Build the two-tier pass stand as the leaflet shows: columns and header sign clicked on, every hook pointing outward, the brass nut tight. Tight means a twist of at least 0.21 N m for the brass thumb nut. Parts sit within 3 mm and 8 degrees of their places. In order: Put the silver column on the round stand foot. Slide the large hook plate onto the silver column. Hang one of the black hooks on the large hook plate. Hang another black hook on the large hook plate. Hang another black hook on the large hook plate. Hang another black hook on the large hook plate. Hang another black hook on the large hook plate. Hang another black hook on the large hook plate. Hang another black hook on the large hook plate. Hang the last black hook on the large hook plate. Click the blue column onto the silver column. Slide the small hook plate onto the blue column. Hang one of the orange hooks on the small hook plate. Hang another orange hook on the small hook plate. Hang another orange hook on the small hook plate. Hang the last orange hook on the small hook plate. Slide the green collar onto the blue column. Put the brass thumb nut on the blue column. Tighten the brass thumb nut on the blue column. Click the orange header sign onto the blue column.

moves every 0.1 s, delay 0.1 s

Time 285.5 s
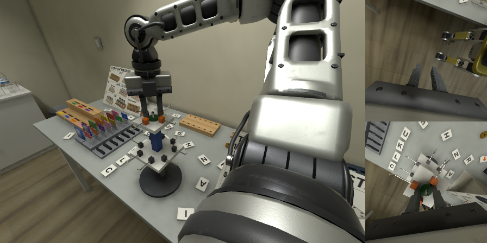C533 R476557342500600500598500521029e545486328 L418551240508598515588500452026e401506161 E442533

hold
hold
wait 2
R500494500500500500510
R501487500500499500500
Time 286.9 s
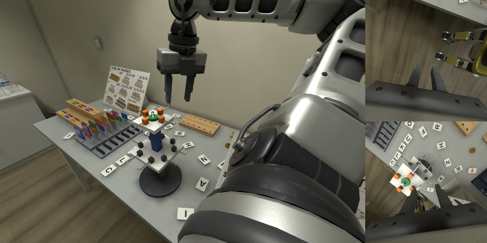C533 R496544345489599505592508539046e571496320 L418551240509598515588500452026e401506161 E442533

R543526528503487500500
R543529527503487499500
R542532523503485499500
R541535519503484498500
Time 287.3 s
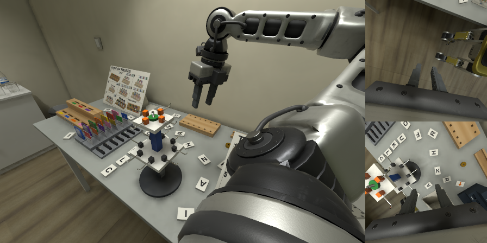C533 R515554356486599507582508557046e583505313 L418551240509598515588500452026e401506161 E442533

R541538516503484497500
R540540513502483496500
R537543511501481496500
R534544511501480496500
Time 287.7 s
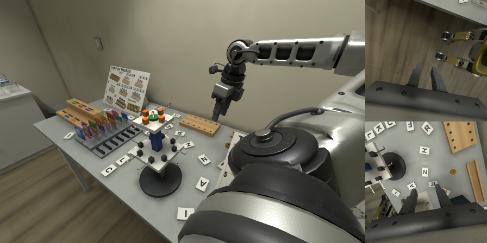C533 R532570363487599506565504576046e588510307 L418551240509598515588500452026e401506161 E442533

R530545514501481496500
R526545519500481495500
R521545524500481495500
R518545528500482495500
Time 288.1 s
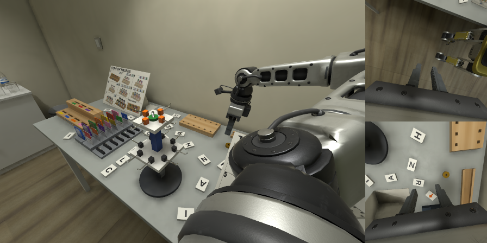C533 R545590370491600504541500591046e588514310 L418551240508598515588500452026e401506161 E442533

R517544531499483496500
R515543530499483496500
R511540525500485496500
R507535519500489497500
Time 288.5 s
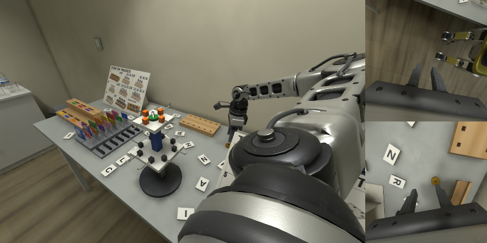C533 R553609382497600500515500599046e581522323 L418551240508598515588500452026e401506161 E442533

R503525511500494498500
R501516504
R501507501
R500502500
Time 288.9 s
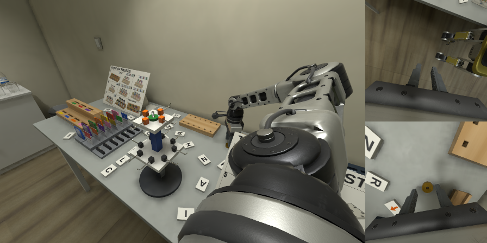C533 R555621387500600500504500600046e575527330 L418551240508598515588500452026e401506161 E442533

hold
hold
hold
R501501501
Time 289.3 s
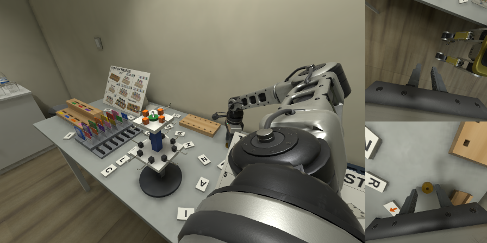C533 R555621388500600500504500600046e575528330 L418551240508598515588500452026e401506161 E442533

R501504501
R501508501
R502509501
R502509501
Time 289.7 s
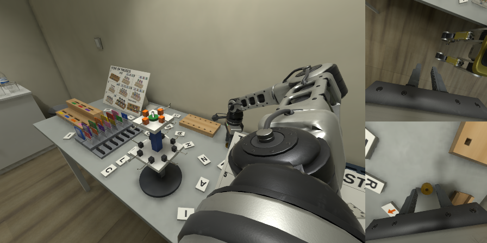C533 R555624388500600500504500600046e575528331 L418551240508598515588500452026e401506161 E442533

R500508501
hold
hold
hold
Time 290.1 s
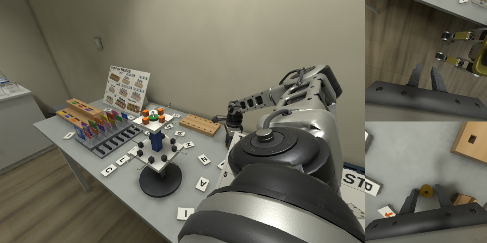C533 R555626388500600500504500600046e573529332 L418551240508598515588500452026e401506161 E442533

R500500500500500500460
R500500500500500500460
R500500500500500500469
hold
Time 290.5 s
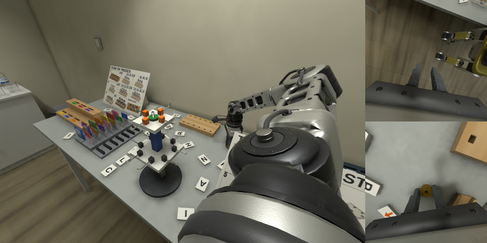C533 R556626388500600500504500600031e573529332 L418551240508598515588500452026e401506161 E442533

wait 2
R500494500
R501486500e508499493
R501473500e512495488
R499462500
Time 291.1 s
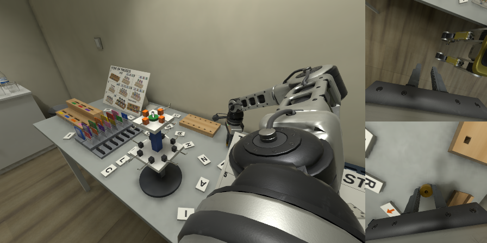C533 R556622388500600500504500600031e575529331 L418551240508598515588500452026e401506161 E442533

R500452500
R500446500
R500443499
R500443499
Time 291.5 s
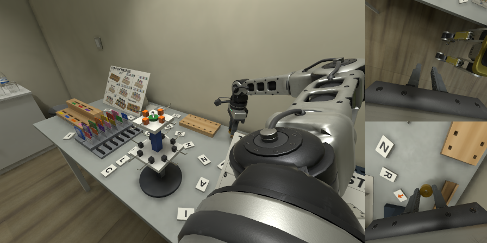C533 R556601388500600500504500600031e580524325 L418551240508599515588500452026e401506161 E442533

R500444500e505494492
R499448501
R500461500
R500475500
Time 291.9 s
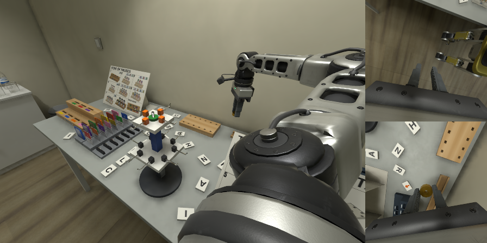C533 R556577388500600500504500600031e582520321 L418551240508599515588500452026e401506161 E442533

R500488500
hold
hold
hold
B492500498
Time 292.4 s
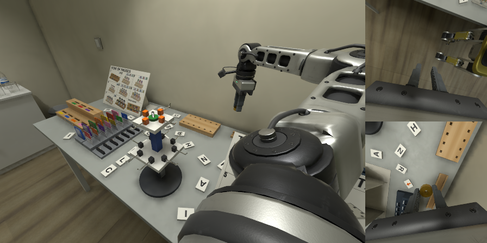C533 R556573388500600500504500600031e582519321 L418551240508598515588500452026e401506161 E442533

B479500495
B464500492
B451500489
B443501488
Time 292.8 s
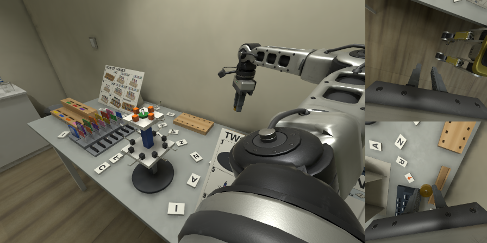C533 R556573388501600500505500600031e580519323 L418551240509598515588500452026e399506162 E442533

B441501487
B444501487
B450500489
R499500501 B460500491
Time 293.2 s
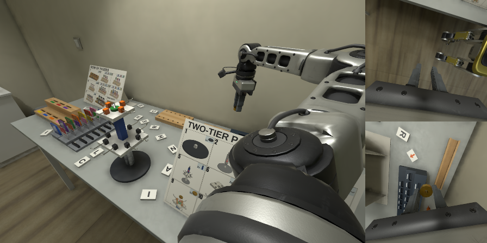C533 R556573388500600500504500600031e579519323 L418551240508598515588500452026e399506162 E442533

B473500494
B489501497
hold
hold
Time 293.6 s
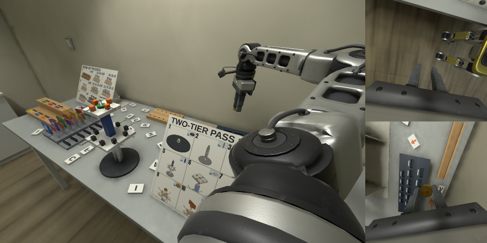C533 R555573388500600500504500600031e582519321 L418551240508599515588500452026e401506161 E442533

hold
hold
hold
hold
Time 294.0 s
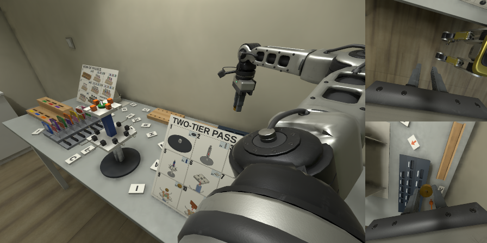C533 R556573388500600500504500600031e582519321 L418551240508598515588500452026e401506161 E442533

hold
R493501495499496504500
R482501490499492508500
R468499485499485513500
R456497483500480517500
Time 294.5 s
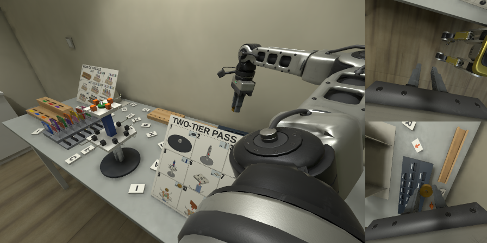C533 R552573386495600499499501600031e583520320 L418551240508598515588500452026e401506161 E442533

R448492489502477519500
R444486495504477517500
R444480501506478515500
R446476505507479513500
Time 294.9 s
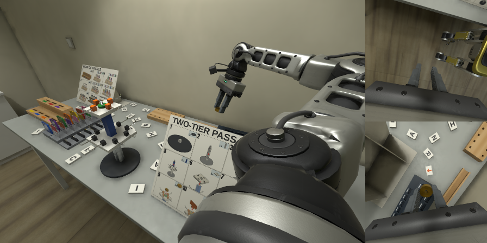C533 R531570381471595496467494594031e583523321 L418551240508598515588500452026e401506161 E442533

R448474507508480510500
R448472507509481508500
R449471506509482507500
R450471504509482506500
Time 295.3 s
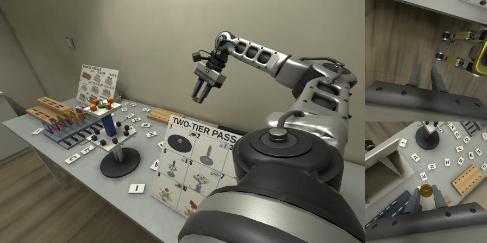C533 R508559383457590495443477578031e574528331 L418551240508599515588500452026e401506161 E442533

R451472502509482504500
R451473500509482503500
R450475497508482501500e450506524 Le500500499
R449477494508482499500
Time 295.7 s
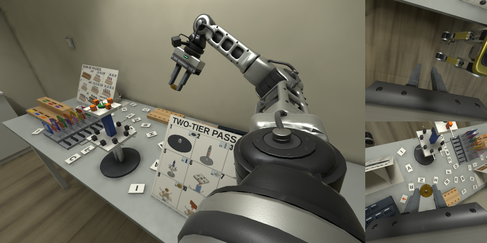C533 R486546384452588494426463556031e557533343 L418551240508599515588500452026e401506161 E442533

R448480491508482498500
R449485488508481496500
R450491485507481493500e446486505
R450495481507481491500e450479500
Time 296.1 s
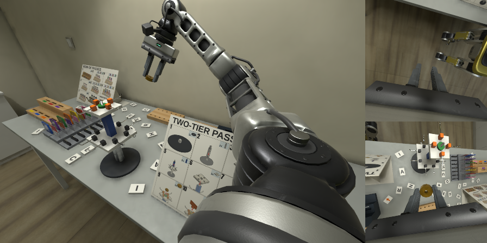C533 R464538380457590492412461529031e533532349 L418551240508599515588500452026e401506161 E442533

R451500479507481489500e453474495
R453505477508481487500e452473491
R456510475508481485500e452474486
R461513475508482484500e452478482
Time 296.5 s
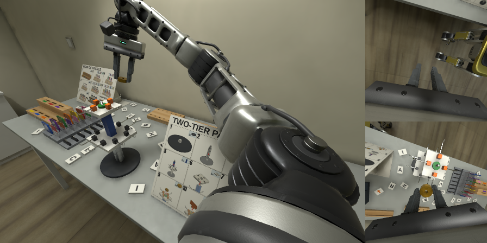C533 R443538371476597492403476498031e511522347 L418551240508599515588500452026e401506161 E442533

R469516479507485486500e461485482
R478518484505489489500e471493486
R489516491503494494500
R496513496
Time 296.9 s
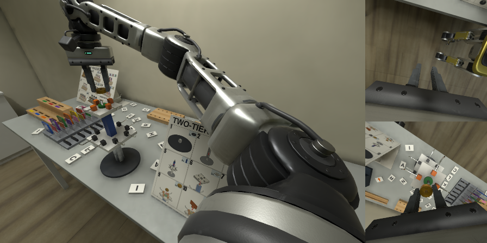C533 R429545362498600499403498474031e494515340 L418551240508598515588500452026e401506161 E442533

R499507500
R500502500
hold
hold
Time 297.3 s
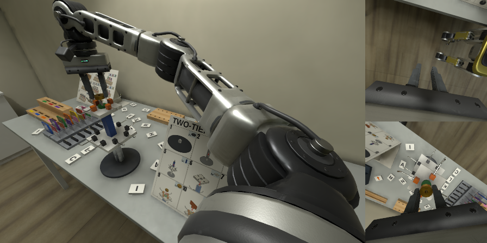C533 R428548361500600500404500473031e493516340 L418552240508598515588500452026e401506161 E442533

hold
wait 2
R500500501502500500500
R500502501503500501500
R500504501503500501500
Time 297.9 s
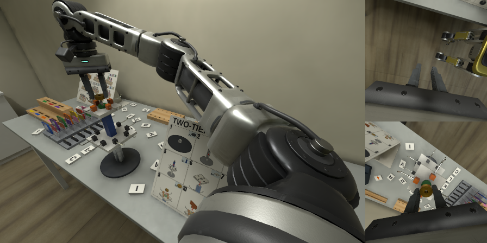C533 R428549361499600502404500473031e494516340 L418552240508598515588500452026e401506161 E442533

R500506501
R500508500
R500508500
hold
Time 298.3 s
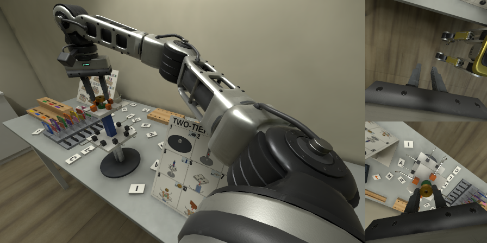C533 R428550362498600504404499473031e495517342 L418552240508598515588500452026e401506161 E442533

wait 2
R500506500
R500504500
R500500500
R500497500
R500495500
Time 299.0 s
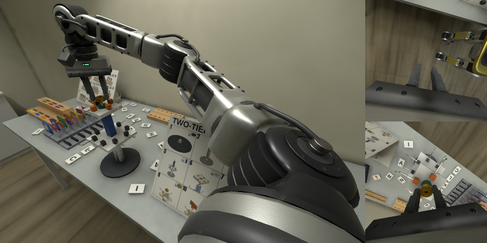C533 R428550362499600504404500473031e495517341 L418552240508598515588500452026e401506161 E442533

R500494499
hold
hold
hold
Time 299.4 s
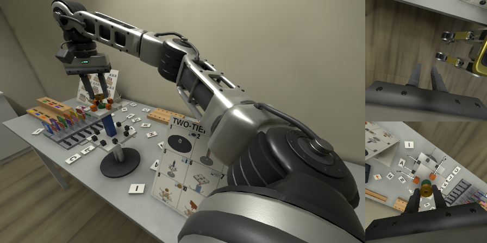C533 R428549361499600504404500473031e495516341 L418551240508598515588500452026e401506161 E442533

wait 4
R500501500
R499502500
R499503500
R500503500501500500500
hold
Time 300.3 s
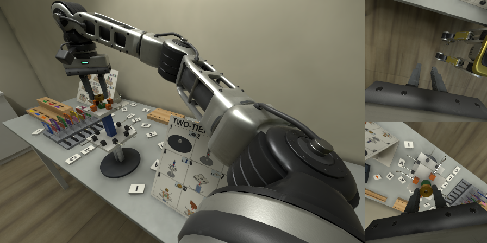C533 R428549361499600504404500473031e495517341 L418552240508598515588500452026e401506161 E442533

hold
hold
R500500500
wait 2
R500501499
R500504499
R500506500
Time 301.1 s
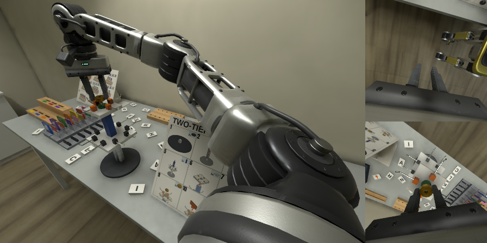C533 R428550361499600504404500473031e495517341 L418552240508598515588500452026e401506161 E442533

hold
hold
R500500500
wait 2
R500503500
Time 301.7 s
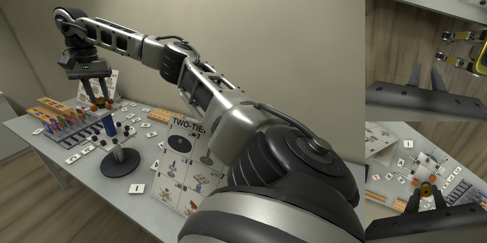C533 R428552361499600504404500473031e495518342 L418552240508598515588500452026e401506161 E442533

R500507500
hold
R500502500
hold
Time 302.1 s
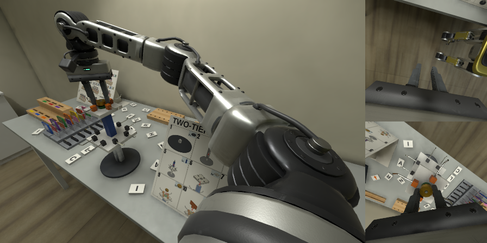C533 R428553361499600504404500473031e496519342 L418552240508598515588500452026e401506161 E442533

hold
R500501500500500500514
R500501500500500500506
hold
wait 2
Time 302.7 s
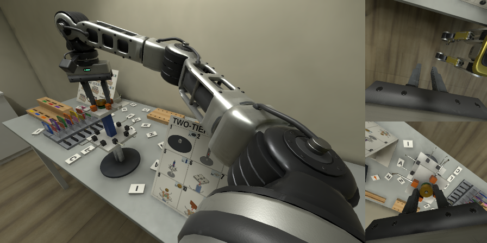C533 R428554361499600504404500473037e496519342 L418552240508598515588500452026e401506161 E442533

hold
R500494500
R500489500
R500491500
hold
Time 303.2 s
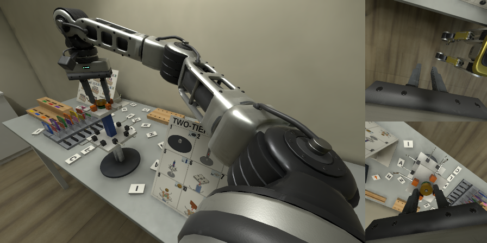C533 R428551361499600504404500473037e495518342 L418552240508598515588500452026e401506161 E442533

hold
hold
R500500501498477499485
R500501501496455498500
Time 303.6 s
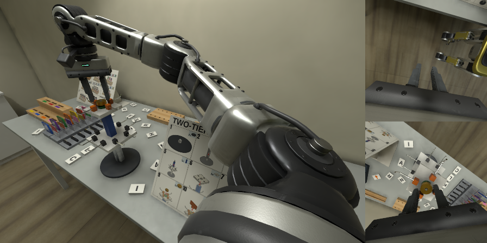C533 R428551361499600504405500469037e495517341 L418552240508598515588500452026e401506161 E442533

R500501500497446498500
R499501500499449499500
R500503500500468499500
R500506500500488500500
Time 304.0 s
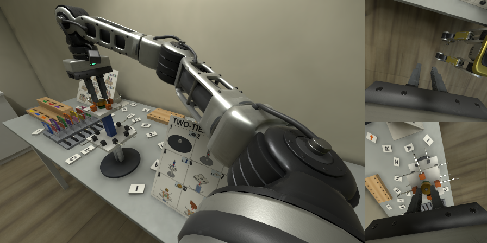C533 R428551362500600500450500413022e494518341 L418552240508598515588500452026e401506161 E442533

hold
R500504501500504500500
R500504501500525499500
R500504500500547499500
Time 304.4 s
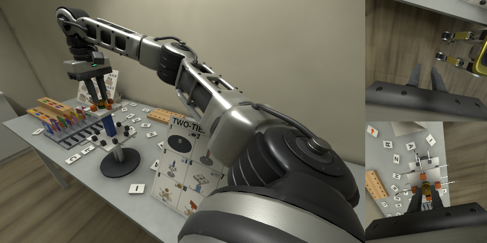C533 R428552362500600500449500414022e494518341 L418552240508598515588500452026e401506161 E442533

R500504501500558500500
R500504501500560500500
R500504501500560500500
R499504500500560500500
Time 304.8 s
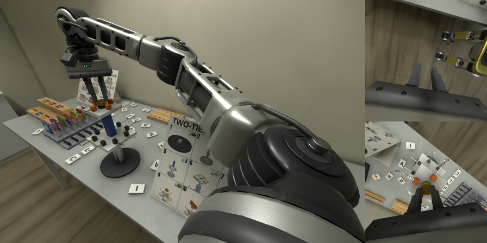C533 R428552362500600500402500479022e494518341 L418552240508598515588500452026e401506161 E442533

R499504500500561500500
R499504500500561500500e501499500
R499504501500560500500e503498499
R499504501500560500500
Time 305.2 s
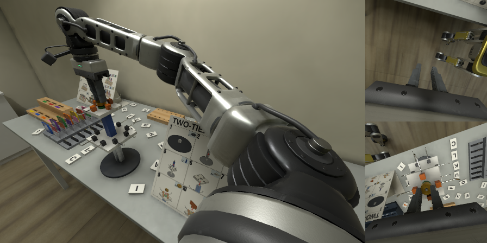C533 R428552362500600500422500563022e494518341 L418551240508598515588500452026e401506161 E442533

R499504501500560500500
R499504501500560500500
R500504501500560500500
R500504501500561500500
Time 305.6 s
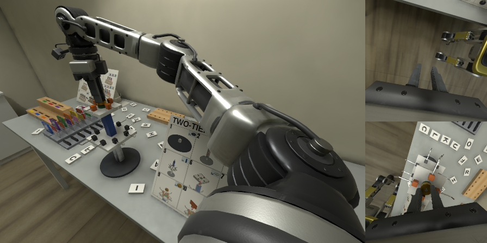C533 R428551362500600500498500600022e494517341 L418551240508598515588500452026e401506161 E442533

R500504501500561500500
R500504501500560500500
R500504501500560500500
R500504500500560499500
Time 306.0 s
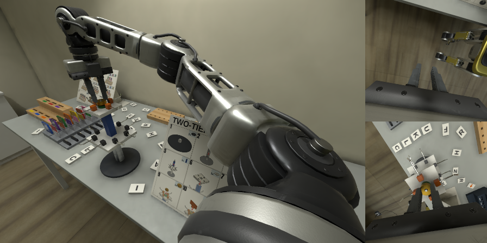C533 R428551362499600500576500565022e494517341 L418551240508598515588500452026e401506161 E442533

R500504500500560499500
R500504500500560500500
R500504500500560500500
R500504501500560500500
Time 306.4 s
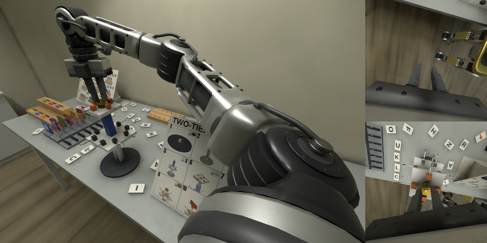C533 R428551362500600500598500483022e494517341 L418551240508598515588500452026e401506161 E442533

R499504500500560500500e502497500
R499504500500560500500
R499504500500560500500
R499504501500557500500
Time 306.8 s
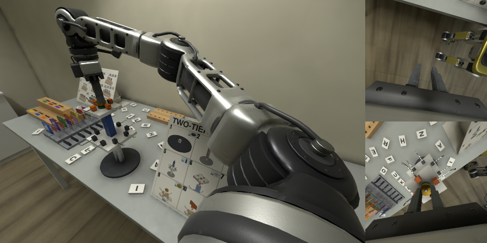C533 R428552362500600500549500413022e494516341 L418551240508598515588500452026e401506161 E442533

R499504501500536500500
R499504501500514500500
hold
hold
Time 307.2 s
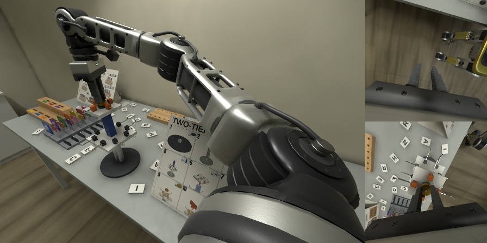C533 R428552362500600500509500400022e494516341 L418551240508598515588500452026e401506161 E442533

R499501501
R499498501500496500500
R499497501500476500500
R500498500500454500500
R501500500500444500500
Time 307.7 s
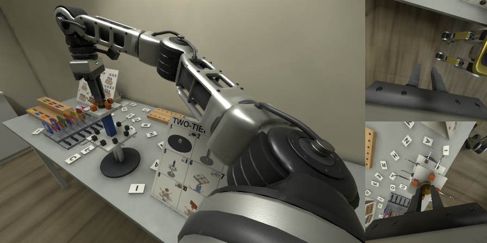C533 R428551362500600500524500403022e494515340 L418551240508598515588500452026e401506161 E442533

R501500500500442500500
R500500500500441500500
R500500500500441500500
R500500500500441500500
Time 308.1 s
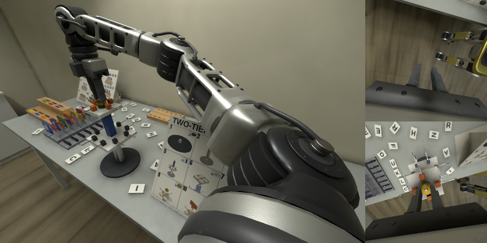C533 R428551362500600500589500454022e494516340 L418551240508598515588500452026e401506161 E442533

R500500500500441500500
R500500500500441500500
R499500500500441500500
R500500500500441500500
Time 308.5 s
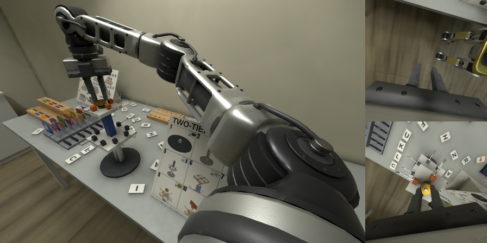C533 R428551362500600500592500539022e494517341 L418551240508598515588500452026e401506161 E442533

R500500500500441500500
R500500500500441500500
R500500500500441500500
R500500500500441500500
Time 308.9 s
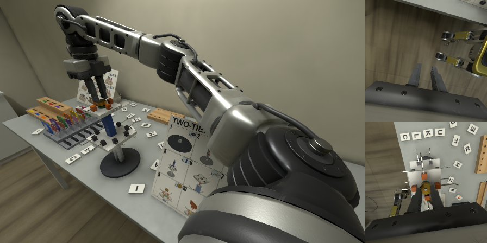C533 R428551362500600500528500596022e494517341 L418551240508598515588500452026e401506161 E442533

R500500500500441500500
R500500500500441500500
R500500500500441500500
R500500500500441500500
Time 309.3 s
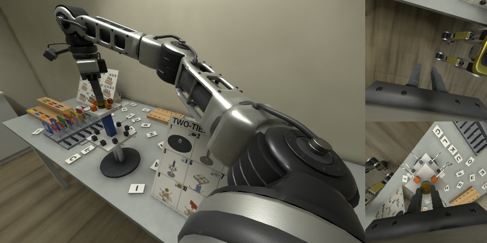C533 R428551362500600500444500583022e494518341 L418551240508598515588500452026e401506161 E442533

R500500500500441500500
R500500500500441499500
R500500500500441499500
R500500500500441500500
